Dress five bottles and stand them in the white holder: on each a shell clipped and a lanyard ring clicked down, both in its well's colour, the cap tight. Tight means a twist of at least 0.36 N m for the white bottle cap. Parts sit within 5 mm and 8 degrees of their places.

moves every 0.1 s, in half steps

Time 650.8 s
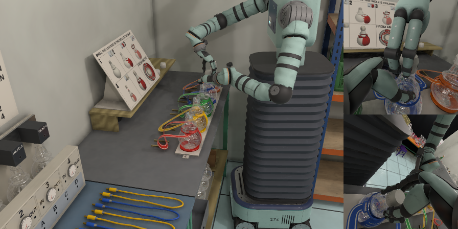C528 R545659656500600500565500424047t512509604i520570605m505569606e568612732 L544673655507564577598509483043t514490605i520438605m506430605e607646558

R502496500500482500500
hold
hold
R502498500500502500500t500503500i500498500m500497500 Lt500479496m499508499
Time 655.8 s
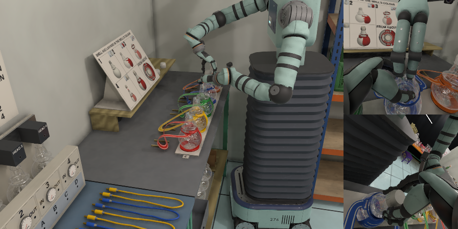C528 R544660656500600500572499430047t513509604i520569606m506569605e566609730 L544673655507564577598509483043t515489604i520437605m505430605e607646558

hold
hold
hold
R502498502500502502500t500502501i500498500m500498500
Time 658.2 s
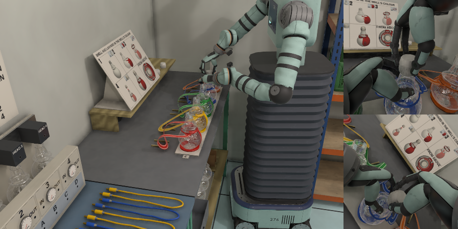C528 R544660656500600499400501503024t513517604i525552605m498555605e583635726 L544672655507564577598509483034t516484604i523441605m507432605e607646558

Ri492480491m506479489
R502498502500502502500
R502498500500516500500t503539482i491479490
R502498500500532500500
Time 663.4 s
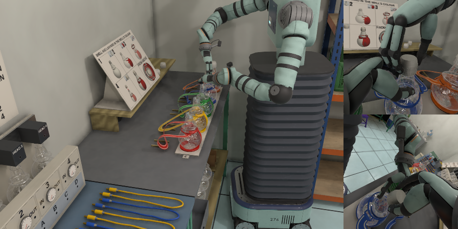C528 R544660656500600500491500400032t512514605i521558605m505560606e571607746 L544672655507564577598510483034t518484604i520441606m506433605e607646558

R502498502500566500500t502523494i498492498m499490496e515518511
R502498502500566500500t503533489i498488496m499484494
R500496500500566502500t504530490i498487496
R500496500500546502500t506531489i498485495m500482493 Li497527489m498516494
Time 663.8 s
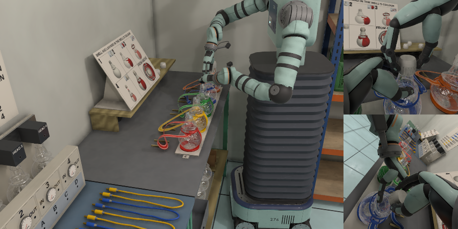C528 R545660656500600500445500417028t509519603i521557605m505561605e574612747 L544672656507564577598510483030t516482604i520440606m507439603e606646558

Rt509534486i497484494m499479491
R498496502500504500500t511538483i497483494m499477490
Rt512538483
R500496502500502500500t512540481i496482493m498476489
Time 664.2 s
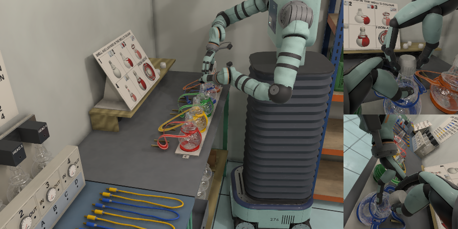C528 R545660656500600500438500421027t508519604i521556605m508561605e575613747 L544672656508563577598509483030t516482604i522440606m507438603e606646558

R500496500500514500500t512541479i496481493m496475489
R500496500500530500500t512541478i496481492m496475488
R500498502502538500500t513541478
R500498502502538500500
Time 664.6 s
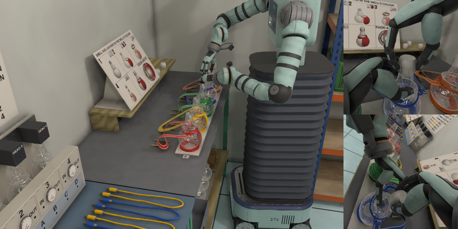C528 R545660656500600500425500434026t508520603i520556605m502561605e576616745 L544672656508563577598509482030t515481604i522440606m507438604e606646558

R500496502500540500500 Lt504463483m498516495
R500496504500540500500 L502506498498498500500
R498498504502528500500t516541478
Lt506464484i494529488m497518494
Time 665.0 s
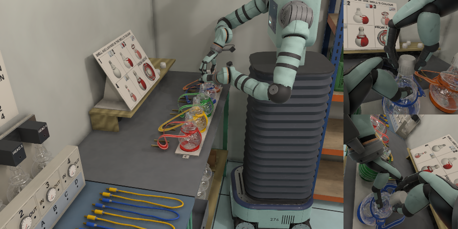C528 R545660656500600499412499452025t505520603i520555604m502561605e576620741 L544672656509564577598509482030t514480604i523440606m507436605e605645558

R500496504t518541478i497482493
hold
Rt519542477
hold
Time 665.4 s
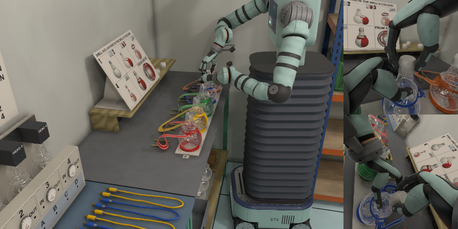C528 R544660656500600500411500454025t506520603i521555604m502561605e576620741 L544671656508564577598509482031t514481604i518438606m506436605e605645557

hold
hold
R502498502500526500500
R502498502500546500500t517543475i496480491
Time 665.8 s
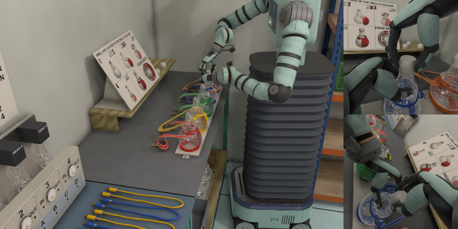C528 R544660656499600500408499460025t508520604i521555604m502561605e576622739 L544671656508564577598510482031t514481604i518438606m506436605e605645557

R502496502500534500500m502474487
hold
R500498504t518544475 Lt508463483i499530488
hold
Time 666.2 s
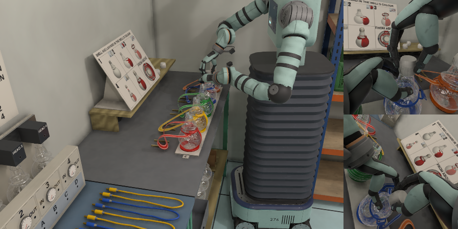C528 R544660656499600499404499473025t508520604i522554604m509561605e577624737 L544672655508564577598510482031t515481604i519438606m506437604e605645557

hold
hold
R502496500
R502496500500510500500t517545472i495478491m495473486
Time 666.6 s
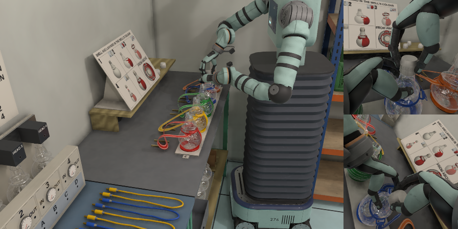C528 R544660656499600500404499473026t510519604i522555604m509561605e577624737 L544672655508564577598509482031t515481604i524439606m507437604e605645557

R502496502500524500500
R502496502500532500500 Lt507462483i492530487
R500498502500534500500t517545472i494478490
R500498502500528500500
